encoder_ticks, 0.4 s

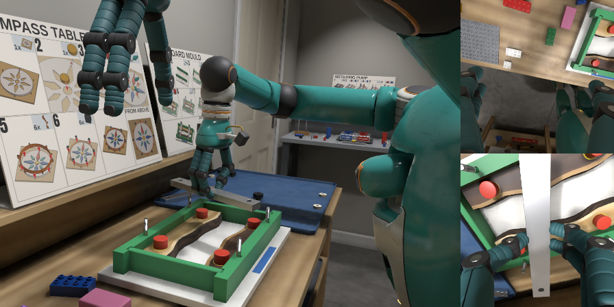R joints 98 37 -61 91 89 -101 10, 478 -31 996, 0 0 -100, 45 89 0, 21, tips 0 -18 144, 12 21 146, -12 21 146. L joints 115 79 -66 83 -72 115 -54, 470 337 1199, 0 0 -100, 0 -100 0, 126, tips 0 75 145, 12 -74 147, -12 -74 147. Torso joints 460. Base. Camera 298 702 1218, 19 -96 -19, -98 -20 5
3157,2473,1355,3081,3064,899,2166,21,0,-18,144,12,21,146,-12,21,146,3355,2946,1294,2996,1233,3361,1431,126,0,75,145,12,-74,147,-12,-74,147,460,0,0,2048

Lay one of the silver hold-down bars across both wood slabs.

3206,2338,1337,2945,3044,905,2053,7,0,12,127,12,-5,135,-12,-6,134,3355,2947,1294,2996,1234,3361,1432,126,0,75,145,12,-74,147,-12,-74,147,460,0,0,2048
